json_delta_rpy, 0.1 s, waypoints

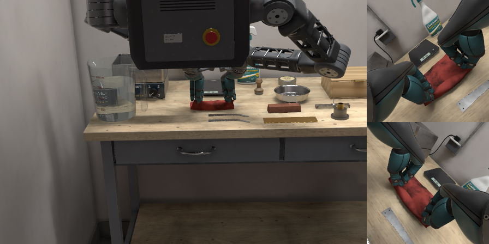R 485 -118 953, 0 0 -100, 93 36 0, 0, tips 14 38 124, 21 49 125, 4 49 125, -13 47 122. L 481 -2 956, -1 0 -100, -100 9 1, 0, tips 15 -39 125, 22 -52 126, 4 -49 126, -13 -47 121. Base. Camera -1494 -72 1622, 93 6 -36, 5 -100 -4

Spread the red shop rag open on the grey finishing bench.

{"right": {"position": {"x": -17.9, "y": -0.4, "z": -16.3}, "grip": 0.01, "thumb": {"thumb_x": 2.2, "thumb_y": 10.9, "thumb_z": -3.5}, "index": {"index_x": -1.0, "index_y": -6.6, "index_z": -1.9}, "middle": {"middle_x": 0.2, "middle_y": -1.0, "middle_z": -0.7}, "ring": {"ring_x": 0.0, "ring_y": -0.1, "ring_z": 0.0}}, "left": {"position": {"x": -16.4, "y": 0.0, "z": -16.7}, "rotation": {"roll": -0.1, "pitch": 0.0, "yaw": -1.2}, "grip": 0.01, "thumb": {"thumb_x": 0.7, "thumb_y": -14.7, "thumb_z": -4.9}, "index": {"index_x": -1.9, "index_y": 9.9, "index_z": -4.1}, "middle": {"middle_x": -0.1, "middle_y": 4.4, "middle_z": -2.3}, "ring": {"ring_x": 0.0, "ring_y": -0.2, "ring_z": 0.4}}, "base": {"forward": -0.6, "left": 0.0, "turn_left": 0.0}}
